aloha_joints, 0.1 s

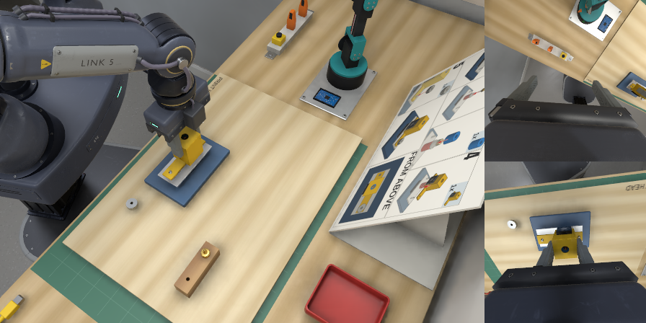R joints 8 29 35 110 -40 62 72, 404 -118 852, 0 0 -100, 39 92 0, 41. L joints -8 25 -2 68 -19 89 7, 513 252 1021, 0 0 -100, 0 -100 0, 110. Torso joints 405. Base. Camera 604 -531 1459, -12 53 -84, 98 19 -2
[-0.137, 0.433, -0.036, 1.195, -0.333, 1.553, 0.116, 1.00, 0.147, 0.511, 0.613, 1.923, -0.700, 1.075, 1.263, 0.37, 0.405, 0.000, 0.000, 0.000]

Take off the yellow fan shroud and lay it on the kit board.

[-0.137, 0.433, -0.036, 1.195, -0.333, 1.552, 0.116, 1.00, 0.141, 0.460, 0.638, 1.883, -0.643, 1.149, 1.224, 0.29, 0.405, 0.000, 0.000, 0.000]
